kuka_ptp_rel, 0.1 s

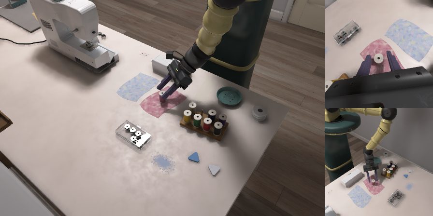R joints -27 87 -10 124 -146 61 38, 449 -21 803, 60 -40 -69, -55 -83 0, 44. Torso joints 848. Camera 992 435 1514, -50 -43 -75, -61 79 -4

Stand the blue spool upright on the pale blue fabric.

PTP_REL {A1 0.01, A2 -0.87, A3 -0.08, A4 0.86, A5 -0.17, A6 0.02, A7 -0.03}
